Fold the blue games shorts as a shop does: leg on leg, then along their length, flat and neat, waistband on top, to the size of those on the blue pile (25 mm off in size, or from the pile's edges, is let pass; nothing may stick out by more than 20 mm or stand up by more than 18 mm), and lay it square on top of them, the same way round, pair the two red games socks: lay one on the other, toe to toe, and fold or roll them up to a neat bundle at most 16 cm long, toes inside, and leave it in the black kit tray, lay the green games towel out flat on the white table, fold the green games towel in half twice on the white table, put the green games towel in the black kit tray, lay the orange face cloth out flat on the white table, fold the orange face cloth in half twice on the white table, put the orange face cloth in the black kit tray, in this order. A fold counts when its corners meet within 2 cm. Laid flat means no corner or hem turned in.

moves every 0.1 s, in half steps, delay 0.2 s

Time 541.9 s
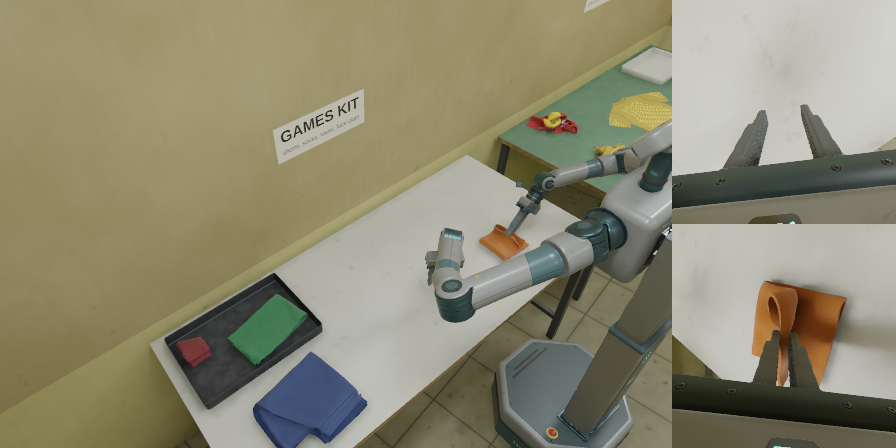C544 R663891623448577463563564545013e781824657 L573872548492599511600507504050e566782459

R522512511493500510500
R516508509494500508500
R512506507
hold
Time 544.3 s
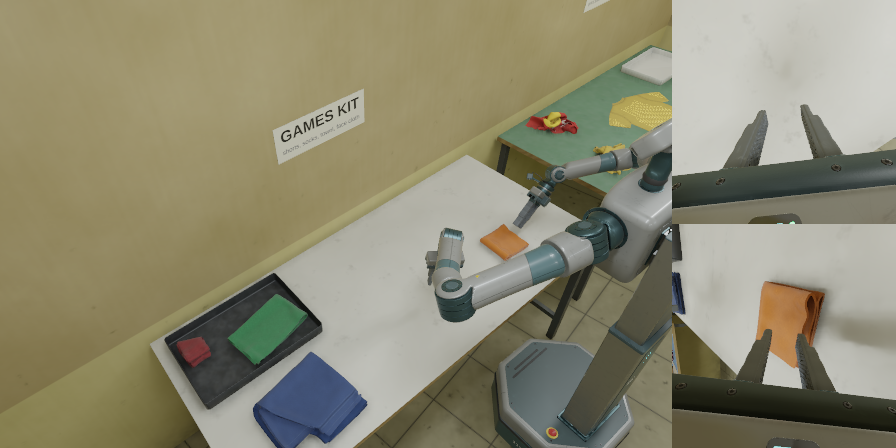C544 R674883631442571459558571540036e796817656 L573872548492599511600508504050e566782459

R504494501
hold
hold
R499500494502500501496
R497502488503500500500
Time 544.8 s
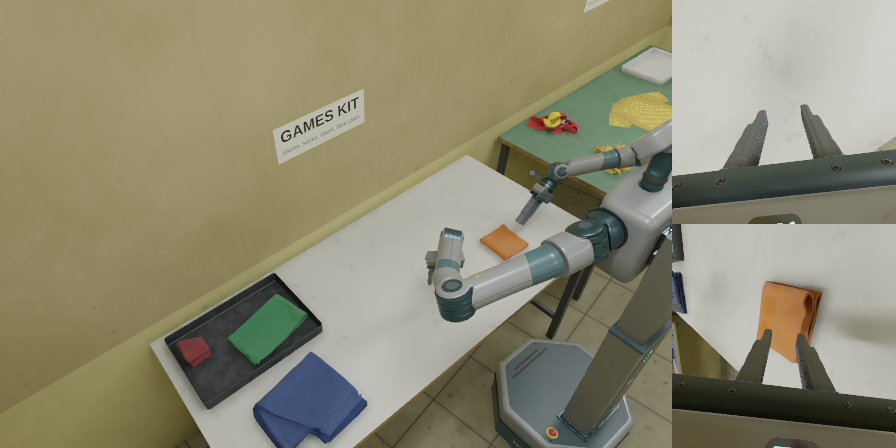C544 R675882632442571459558571540036e797816656 L573872548492599511600508504050e566782459

R492506474504500495496
R487510463506500492500
R483516455508500489496
R481518451510500487500
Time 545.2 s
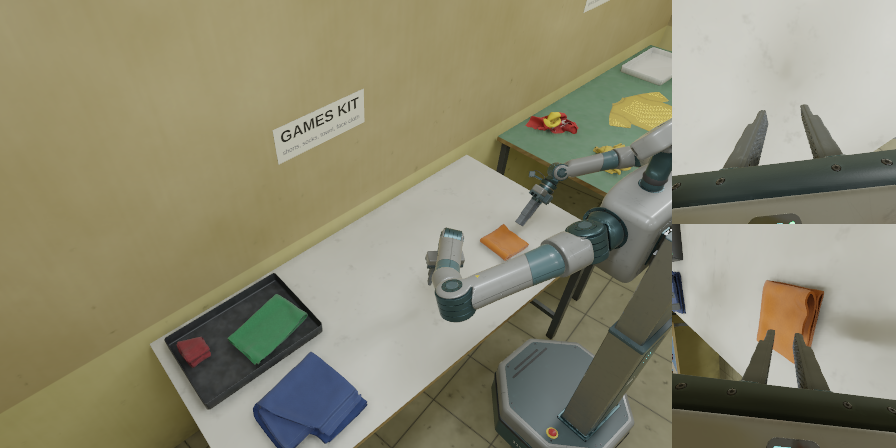C544 R674882629443572460559570541028e795817657 L573872548492599511600508504050e566782459

R483520452510500487496
R483522452510500487500
R485524454510500487496
R485526454508500489500
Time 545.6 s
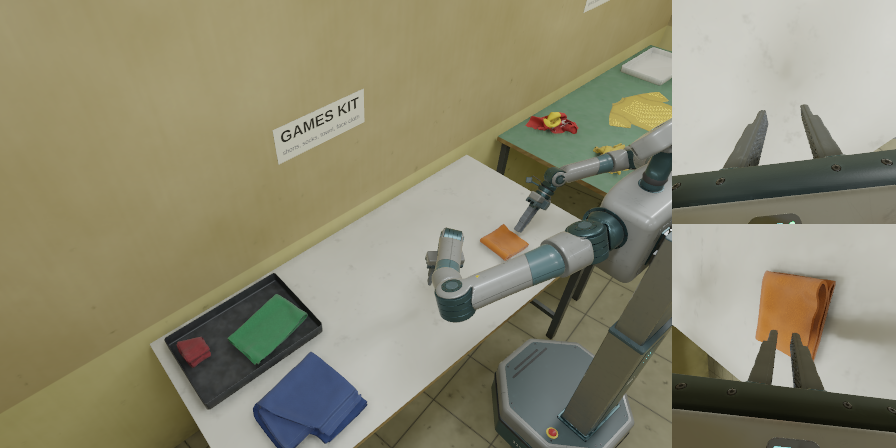C544 R671886621449578464564563545020e788821657 L573872548492599511600508504050e566782459

R488528456507500490496
R492530464507500490500
R496530475505500494497e469518495
R499528484504500495500
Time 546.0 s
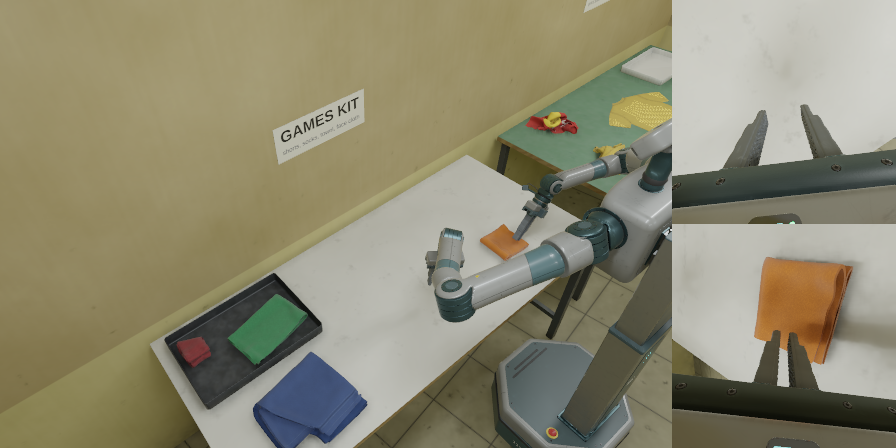C544 R668890615453582467567557547012e782825656 L573872548492599511600508504050e566782459

R505526494501500498497
R506520499
R506512502
R506506502
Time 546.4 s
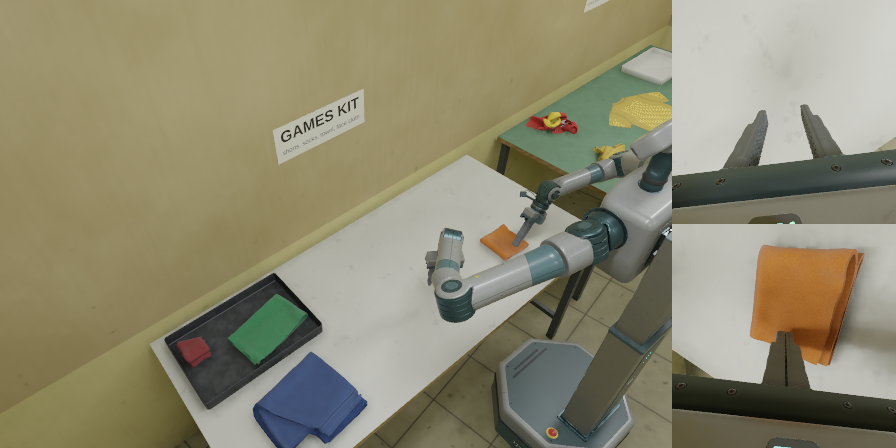C544 R667895612456585469569553549000e778827655 L573872548492599511600507504050e566782459

R508502503
R509502504
R512500507
R512500507
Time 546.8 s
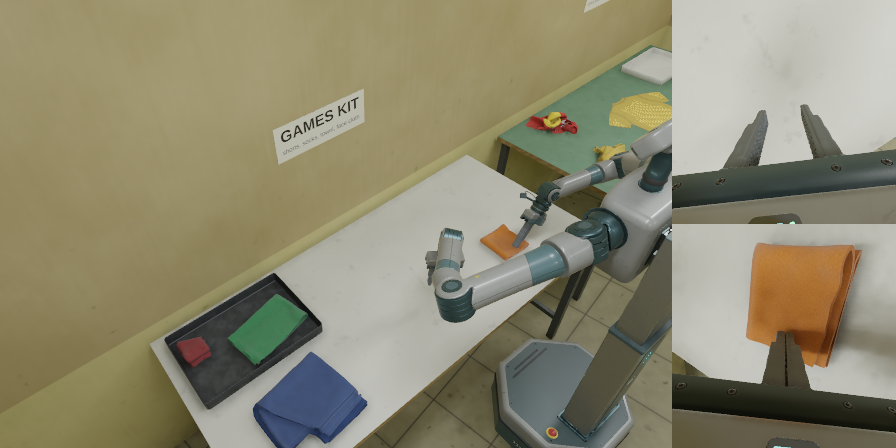C544 R668897612456584469569554549000e779828655 L573872547492599511600508504050e566782459

R512498507
R511498506
R509498504
R506500502
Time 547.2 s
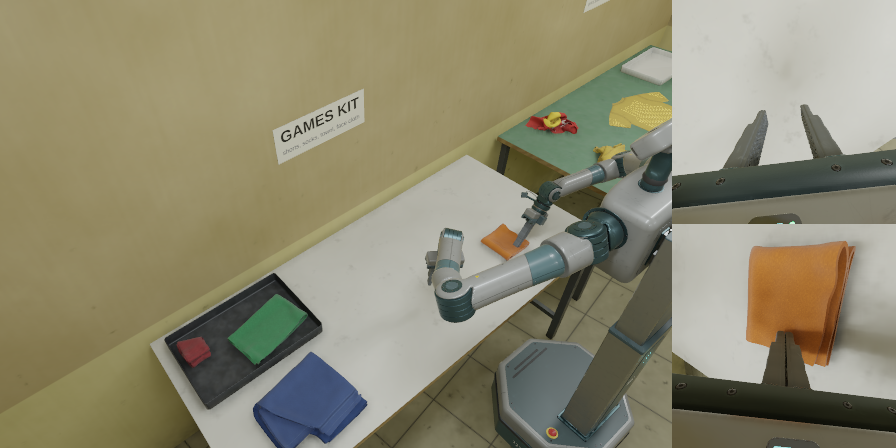C544 R669897613456584469569554549000e781827655 L573872547492599511600508504050e566782459

hold
hold
hold
R503496500501500498520 L506498505499498502496
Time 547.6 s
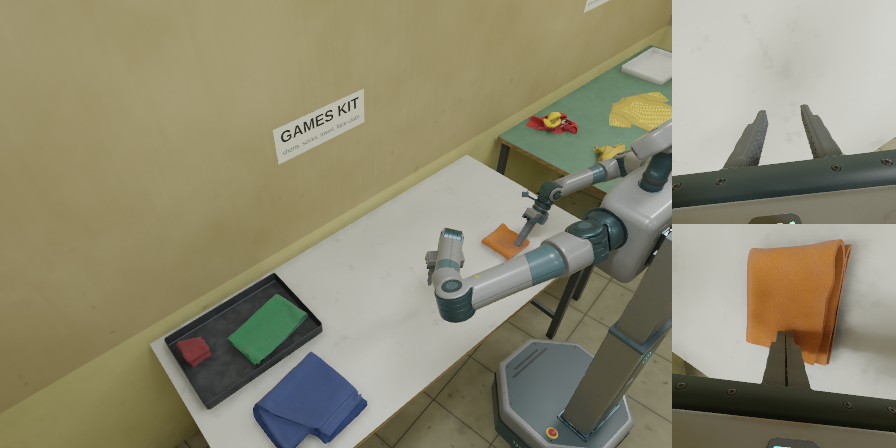C544 R670897614456584469569554549000e781827655 L573872548492599511600508504050e566782459

R503494500 L514498511
R503488500 L525498523499494502500
R503484500 L535500536499492502500
R503478500 L549500549498488503500
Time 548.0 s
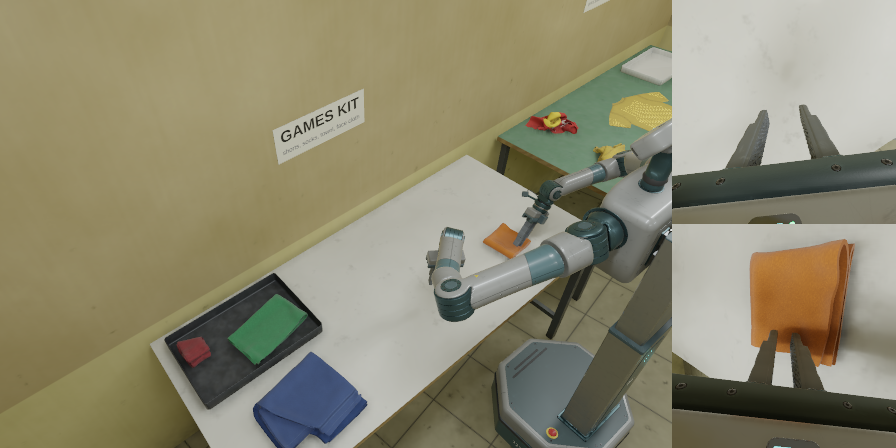C544 R670896614457585470569553549020e781826655 L575872549491599510600508505046e565783461

R504474501 L557500555496486502500
R504472501 L560502560495484504500
R505472504 L562502561496484502500e487532605
R508470506499500502500 L566504562498484503500
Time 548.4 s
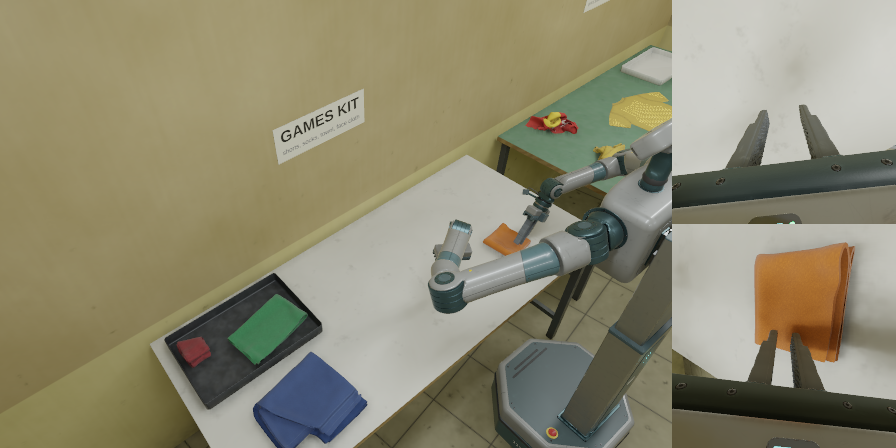C544 R671892614457585470569553549020e781825656 L583873558489599508599510513046e562788474

R515472514 L566504562498484503500
R525472523 L570504560495486504500
R534470535498498503500 L572504561495486504500
R543470547 L572504561495486504500
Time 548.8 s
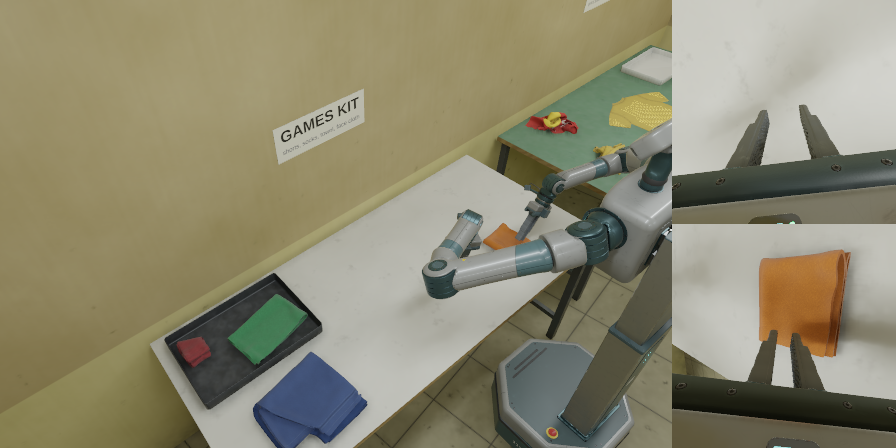C544 R672888615456585469569553549020e783823657 L593874567487599505597511521046e561792487

R548470556 L575506560496484502500
R555472561499498502500e560448507 L575506560496484502500e526532616
R558474563e559446504 L577506560498484503500e531530615
R556474562499498502500 L579506558498486503500e537530615
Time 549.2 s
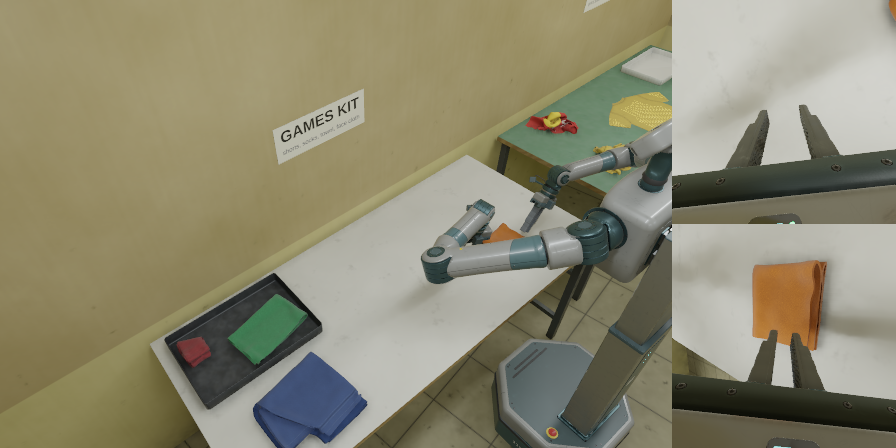C544 R679884623455584468568555549020e791817658 L605875578485599501595514529046e563799507

R555474561 L581508558498486503500e544532612
R550476557499498502500 L581508558496484502500
R548476553 L583508559496484502500
R546478549499500502500 L585508560496484502500
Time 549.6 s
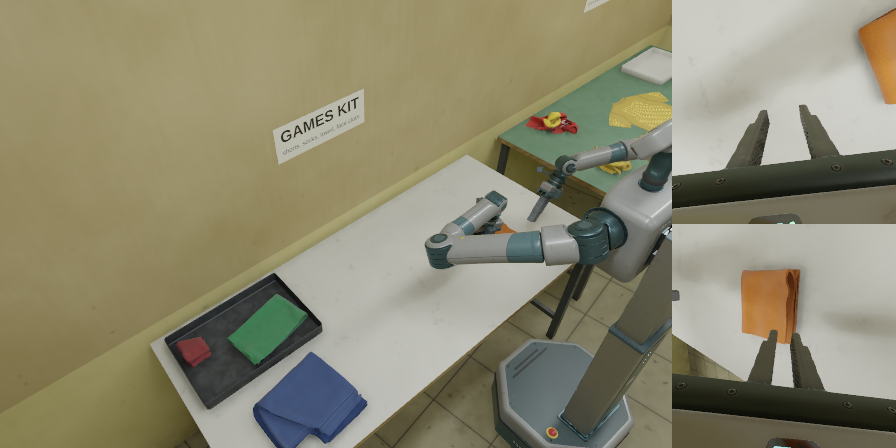C544 R689879634455583467567556549020e801808659 L618876588483599498592516537046e569804526

R544478548499500502500 L586510562498486503500e562510611
R543478547 L586512562498486503500e564494612
R543478547499498502500 L586512562498486503500e567490607
R543478547 L589512561498484503500e572480608
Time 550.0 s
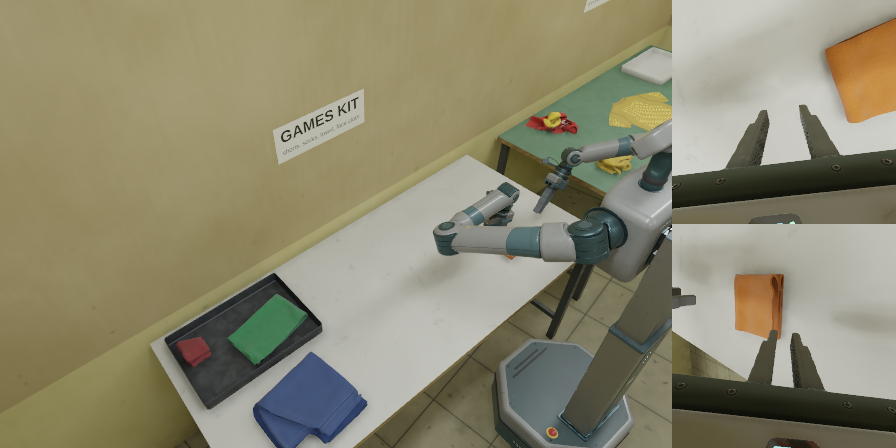C544 R696876643454582466566557549020e809803657 L632878598482598493587519545046e579809545

R543480547499498502500 L591512562496484502500e579488601
R541480545 L591512562498484503500e585498593
R541480545 L592514564496484502500e594512582
R541480545499500502500 L594514565499486502500e600516577
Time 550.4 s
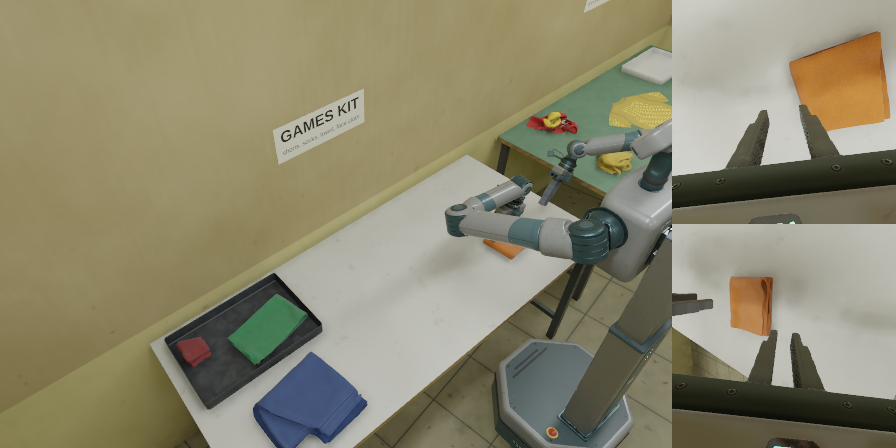C544 R705872652454581465565558549020e816797655 L649881611481597488582522553046e595807567

R541482545 L595514563499486502500
R539484541499498502500 L590514557499486502500
R534486538 L579512551499488502500
R524488528 L560508540499490502500
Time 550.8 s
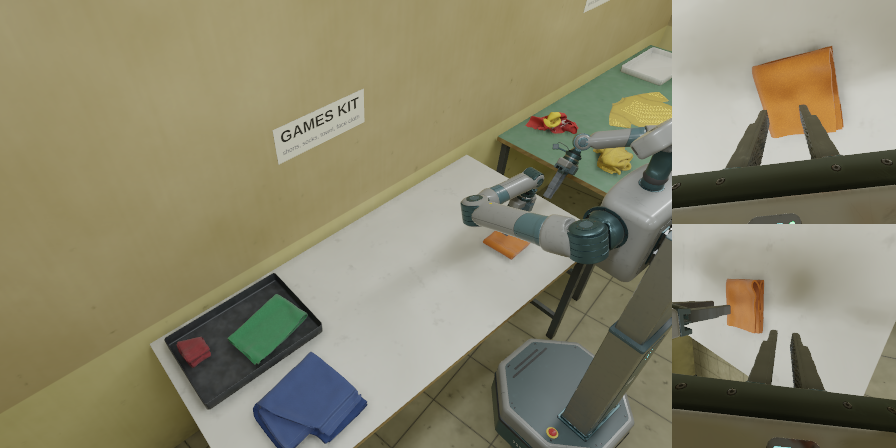C544 R711870659453581465565559549020e819794654 L663883621480597485577525559046e608809577

R517492518 L541504525
L522502511
hold
hold
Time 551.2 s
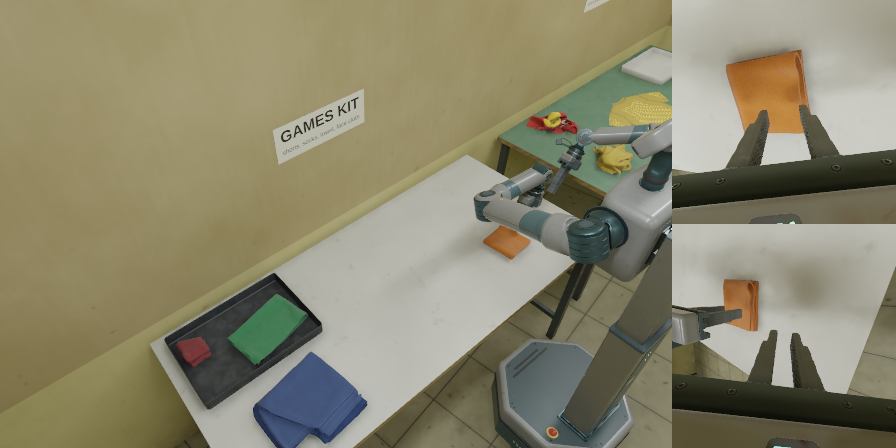C544 R715868665453580464564559549020e821793653 L674885628480596483573526563046e622811584

L501498498
hold
hold
hold
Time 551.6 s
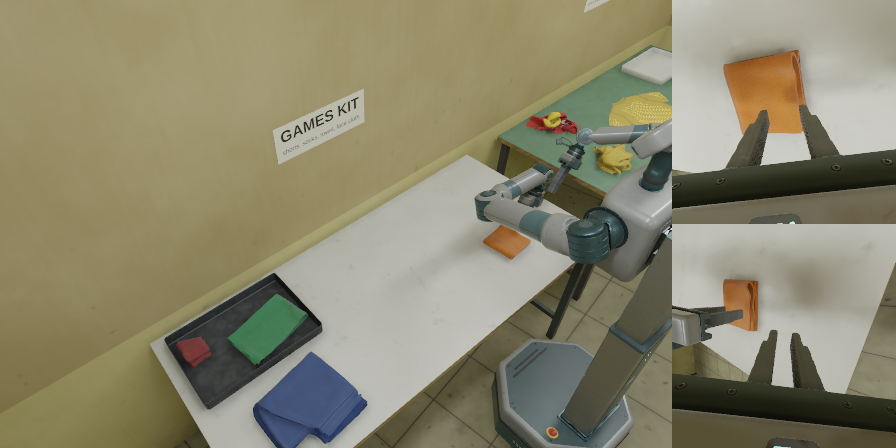C544 R715868665453581464564559549020e821792653 L674885628480597483574526563046e622811584

hold
R498498496 L496498495
hold
hold
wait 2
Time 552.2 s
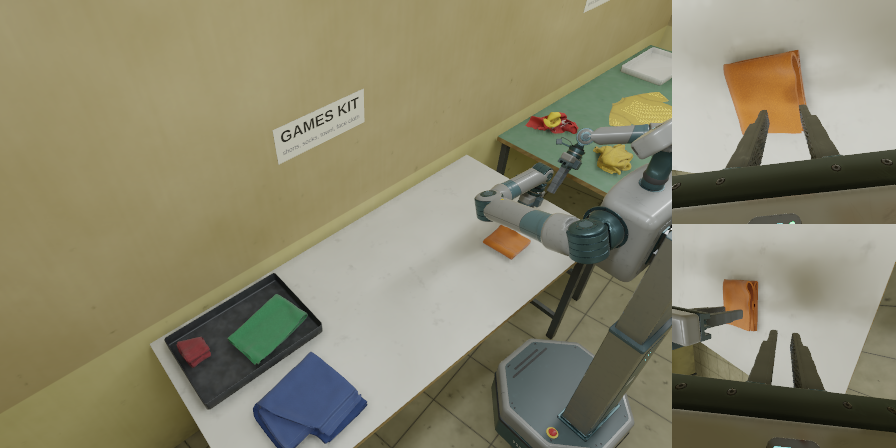C544 R715868665453581464564559549020e821793653 L674885628480597483574526563046e622811584

L501504498
L504512501500498500500
L509526502
L512536504500496500500
L511544506
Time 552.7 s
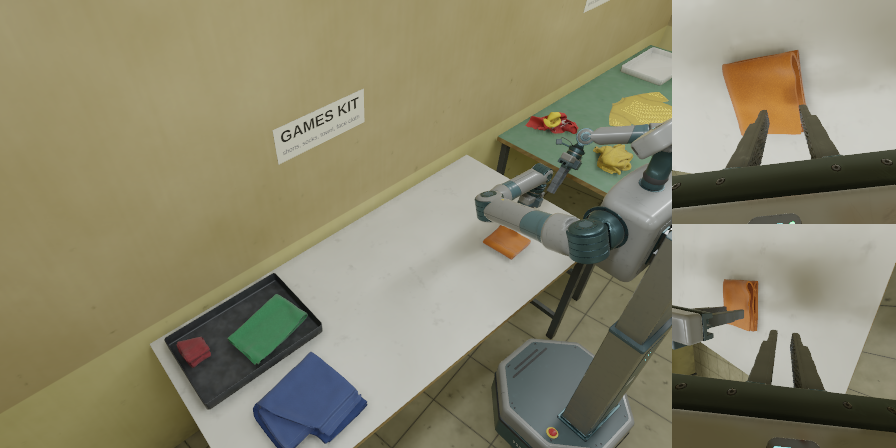C544 R715868665453581464564559549020e821793653 L674886628480597483573526563046e623811584

L508548503500496500500
L503548500e517520498
R498496496 L500546497e512516497
L498536496
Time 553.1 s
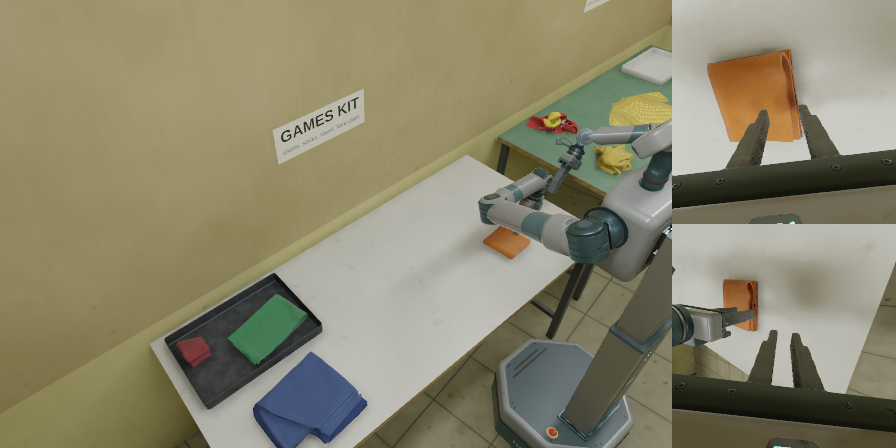C544 R715868665453581464564559549020e821793653 L676894629481596482572526564046e626815584

L498526496
hold
hold
hold
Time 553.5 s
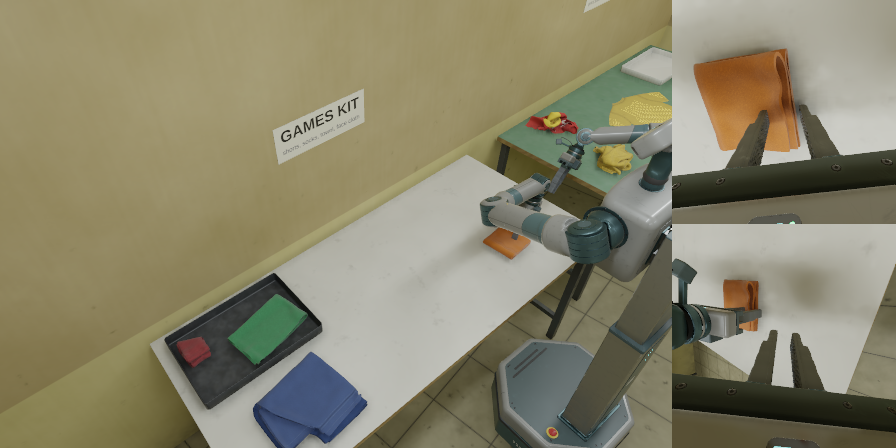C544 R715868665453581464564559549020e821793653 L676900629481596482572526565046e628818583

L498502496500500500497
L496502495499500502500
L495502494498500503497
L493502492496500505500
L493500492496500505497
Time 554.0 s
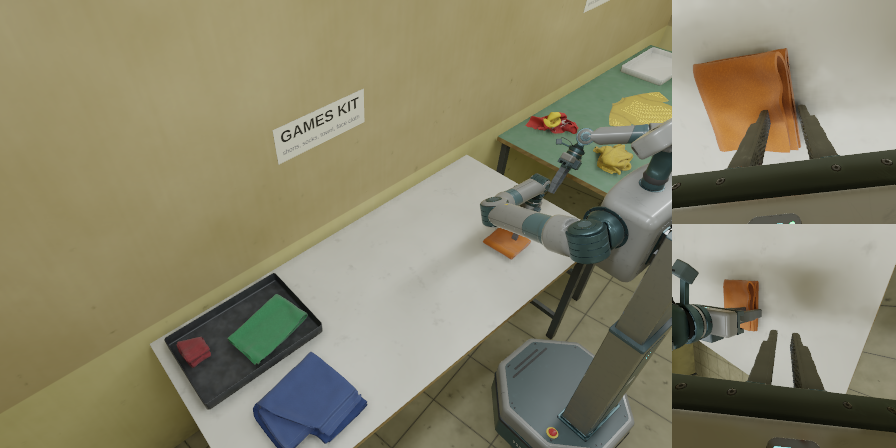C544 R715868664453581464564559549020e821793653 L676901629481596482572526564043e628818583

R500498497 L493500490496500505500
L493500492496500505497
L493500492496500505500
L493500492495500504497
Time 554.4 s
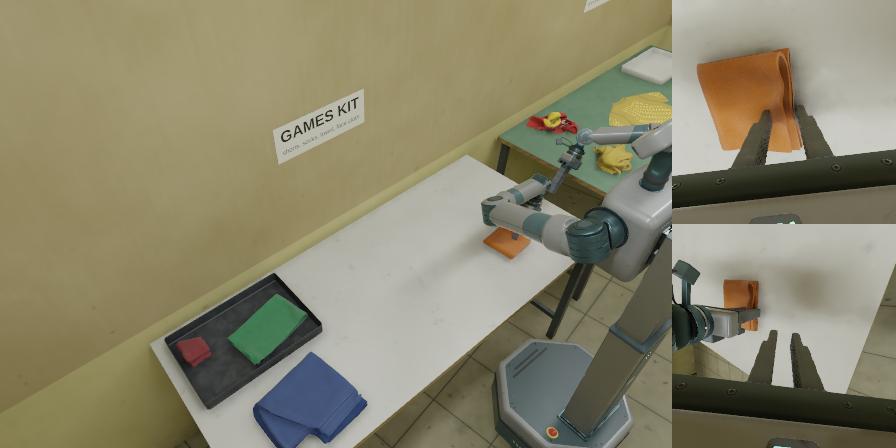C544 R715868665453581464564559549020e821793653 L675901628478596480571529564037e629818584

L493500492494500505500
L493500492496500505497
L493500492496500505500
L494498491496500505497
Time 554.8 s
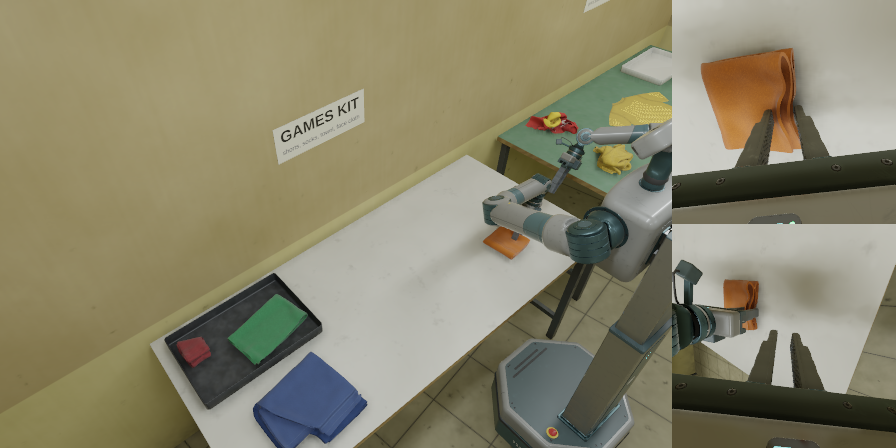C544 R715868664453581464564559549020e821793653 L674901627475594477570534563030e631817585

L496498492496500505500
L496498495498500503497
hold
L498500496499500502497
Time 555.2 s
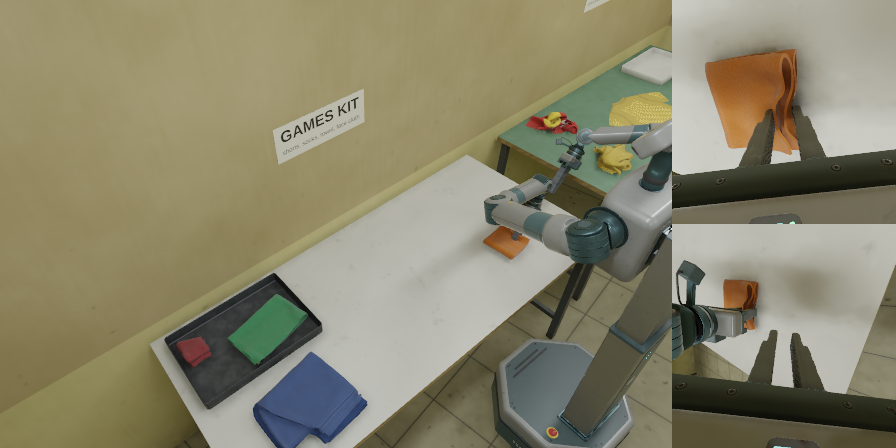C544 R715868664453581464564559549020e821793653 L673900627473593476569537562025e632817585

hold
L500500497500500500497
hold
hold
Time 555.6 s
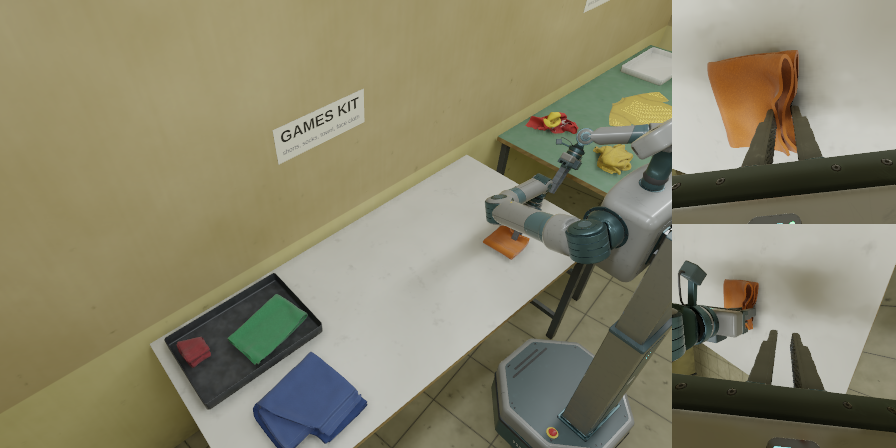C544 R715868664453581464564559549020e821793653 L673900627472593475569538562023e633817586

hold
L500498497501500498496
L500494497
L500490497501500498496
L498484496
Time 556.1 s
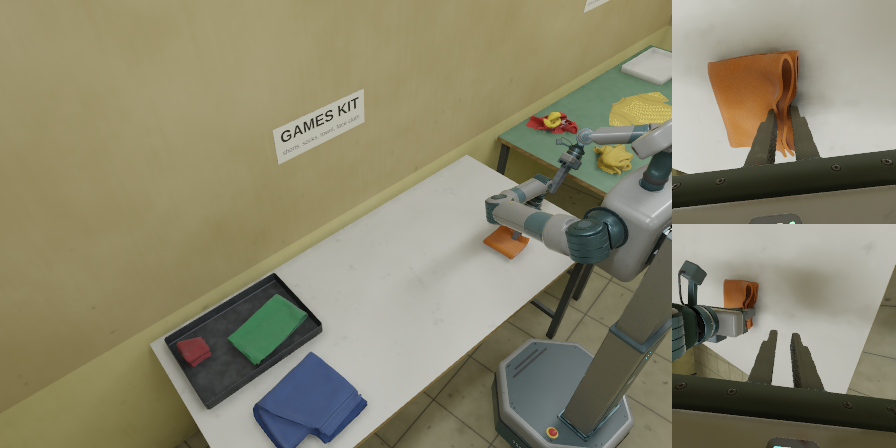C544 R715868664453581464564559549020e821793653 L673900627472593475569538562019e633817586

L496478495501500498496
L495472494502500497500
L494468491504500495496
L493464490505500496500
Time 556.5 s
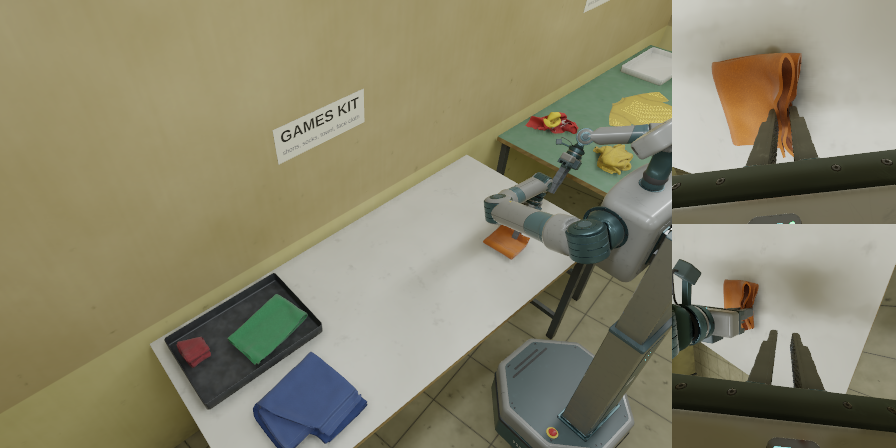C544 R715868664453581464564559549020e821793653 L673898626473593475569537562016e630816585

L490462487506500495496
L485460486506500495500e460478493
L482460481505500494505e455466494
L478458479505500494500e451454496
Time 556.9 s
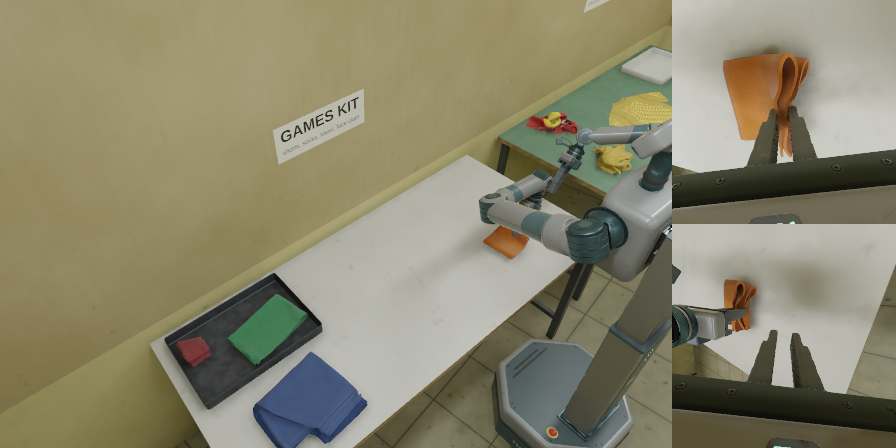C544 R715868664453581464564559549020e821793653 L671892625475594478570533563015e624814584

L478458476505500494500e449458492
L476458475505498494500e449470485
L475460474505500494500e450478480
L475460474505500494500
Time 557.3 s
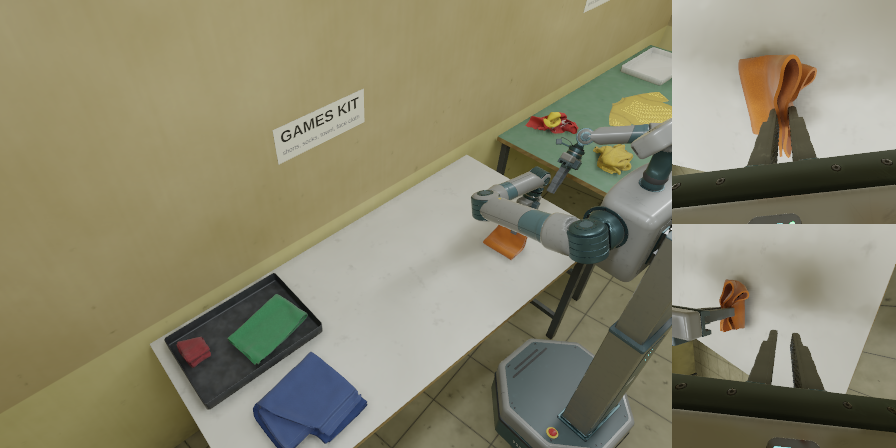C544 R715868664453581464564559549020e821793653 L668886622478596481571529564015e617808583

L475460474505500494500
L473460473505500494500
L471460471505502494500
L470460470505502494500
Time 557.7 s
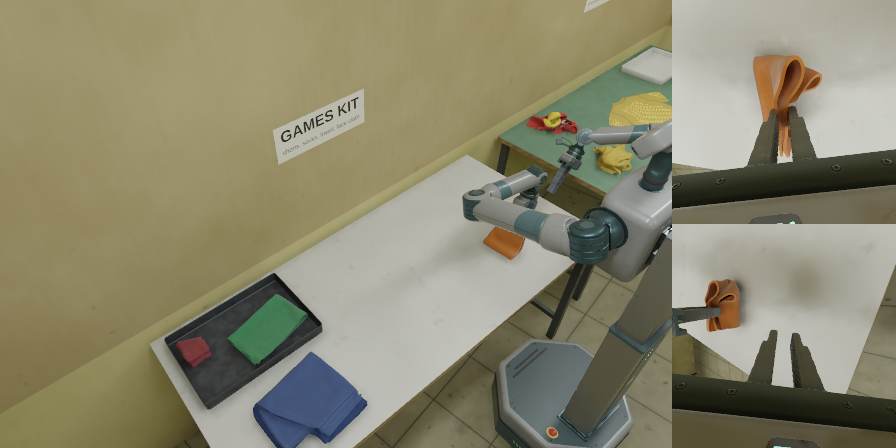C544 R715868664453581464564559549020e821793653 L664880618482597484572524565015e608805579

L468460469505502494500
L470460470505502494500
L471458471505502494500
L473456475505502494500
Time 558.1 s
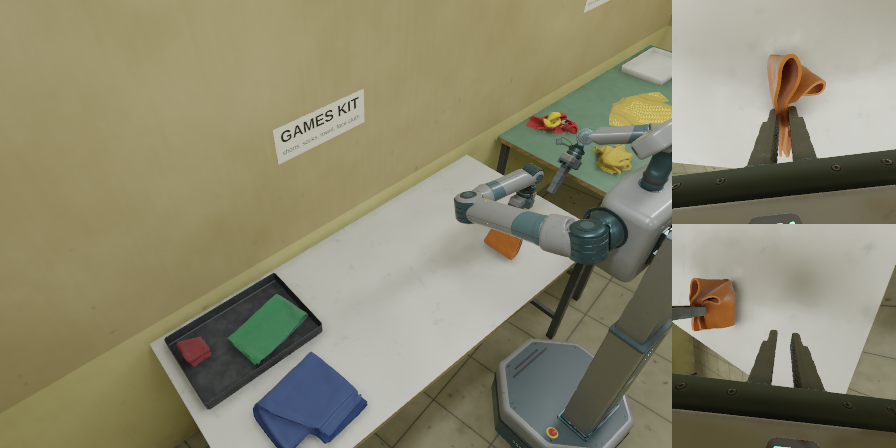C544 R715868664453581464564559549020e821793653 L659873614485598487574519565015e599802574

L472456477504500495500
L474456478504500495500
L476454479
L476452479502502497500
